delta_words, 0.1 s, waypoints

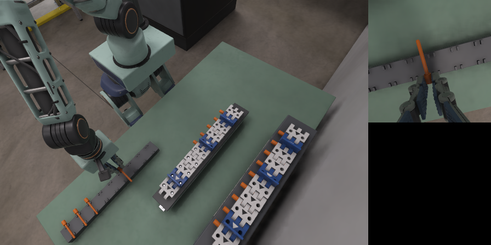R -278 631 172, -1 100 -1, -66 -1 -75, 10. Base. Camera 708, -7 88 47, 100 8 0

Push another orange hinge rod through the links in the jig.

R right 108 down 1 away 79 tipaway 0 close 10 B500499500
